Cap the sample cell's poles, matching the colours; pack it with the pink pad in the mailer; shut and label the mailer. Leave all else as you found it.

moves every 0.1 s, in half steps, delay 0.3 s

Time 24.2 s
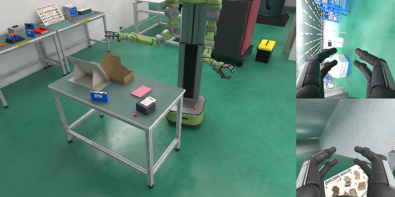C535 R405678765412469463459510590045t518469647i518530646m482530646r482470646e526718821 L667736666572526436473596508044t518530647i518470647m482470647r482530647e642720780

R587482402534474546500 L574538469526540455500
R592492406534474546500 L560552476531544460500
R596502407534474544500 L544560482534546465500
R597508409534476544500e501488486 L532568489536546470500e515492500
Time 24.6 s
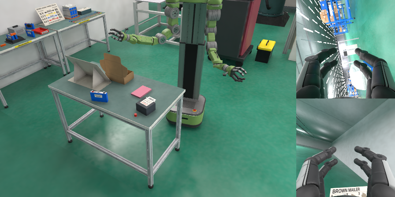C535 R422670743435454440447471580045t518469647i518530646m482530646r482470646e527714819 L688739656562510422513597522045t518530647i518470647m482470647r482530647e648723782

R598518415532476543500 L522568495537548474500
R595528425531476541500 L516562496535548476500
R596536431531476539500 L508562502538550479500
R602540433533474539500 L499560504543556478500e546424448
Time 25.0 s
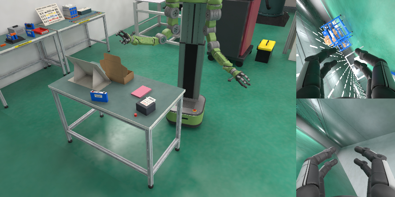C535 R442671723461455420450437560045t518469647i518530646m482530646r482470646e528713816 L696752652538519409544583536045t518530647i518470647m482470647r482530647e653723782

R605548436535474542500e507488489 L494554507547558479500e543464459
R601556441535474542500 L497552512551560476500e544476457
R602560447533472541500 L509532515550556475500e544472455
R602576456535470542500e501500490 L514520518548552475500e540480454
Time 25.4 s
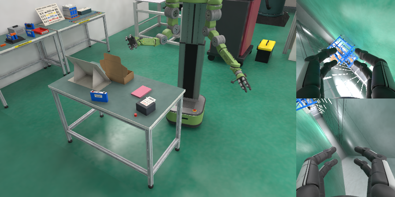C535 R463680708487467406464414535045t518469647i518530646m482530646r482470646e529713814 L695764651512536407567566534045t518530647i518470647m482470647r482530647e661706772

R598578463535470542500e506490485 L528500521546550472500
R597584469537470542500 L542490531549546471500
R597590477536468544500 L559480544551542470500
R591600490538468545500 L574476558553538468500
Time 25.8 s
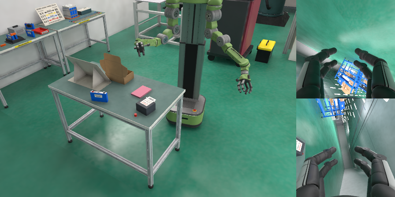C535 R484695698512491401488401508045t518469647i518530646m482530646r482470646e531711811 L696771654487566426589541521045t518530647i518470647m482470647r482530647e669702764

R581598500536468544500 L586470569553532470500
R570592509535468542500 L588470578552524474500
R558582517533470539500 L579474578547516479500
R544568521529474534500 L562480571537510485500
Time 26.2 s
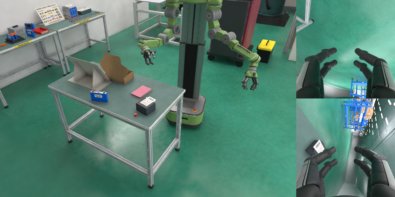C535 R504715694531523408521404483045t518469647i518530646m482530646r482470646e533710809 L709769665486590458599516503045t518530647i518470647m482470647r482530647e678693755

R535562523528476530500 L552484565530506489500
R531558524526478527500 L546486561525504490500
R526546519521482524500 L538488547521502491500
R514524512 L518492525
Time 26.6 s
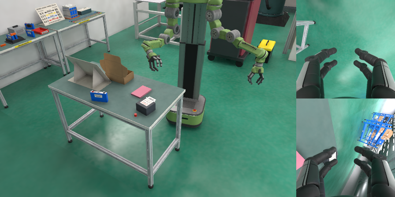C535 R515733697538551423550419471045t518469647i518530646m482530646r482470646e535710807 L725765681496599488600504495045t518530647i518470647m482470647r482530647e684687751

hold
hold
L498498501
hold
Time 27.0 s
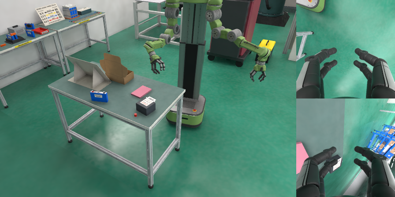C535 R520741700538565434563430467045t518469647i518530646m482530646r482470646e537710805 L732764689500600499600500494045t518530647i518470647m482470647r482530647e687685751

hold
R499496504 L499496504
hold
hold
hold
